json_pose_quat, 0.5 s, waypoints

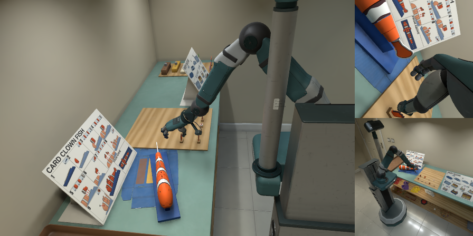R 271 543 930, 43 11 -90, -14 99 5, 63, tips 15 8 124, 23 86 125, 6 86 125. Base. Camera -704 297 1637, 83 19 -52, 17 -98 -9
{"arm": {"position": [0.271, 0.543, 0.930], "rotation": [0.223, -0.064, 0.972, 0.043], "gripper": 0.063, "thumb": [0.015, 0.008, 0.124], "index": [0.023, 0.086, 0.125], "middle": [0.006, 0.086, 0.125]}, "base": [0.000, 0.000, 0.000]}

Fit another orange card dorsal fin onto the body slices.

{"arm": {"position": [0.348, 0.528, 0.902], "rotation": [0.241, -0.013, 0.970, 0.036], "gripper": 0.062, "middle": [0.006, 0.085, 0.125]}}
